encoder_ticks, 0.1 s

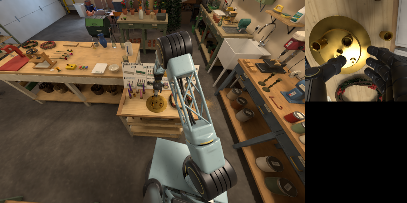R joints -35 51 -10 94 13 36 19, 686 334 117, -1 -1 -100, 100 -1 -1, 46, tips 0 -36 176, 30 33 178, 0 34 178, -30 33 178. Torso joints 706. Camera 9 221 965, 55 13 -83, 23 -97 0
1649,2631,1936,3123,2197,2457,2260,46,0,-36,176,30,33,178,0,34,178,-30,33,178,706

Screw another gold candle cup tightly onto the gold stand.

1704,2663,2014,3051,2096,2477,2027,46,0,-36,176,30,33,178,0,34,178,-30,33,178,706
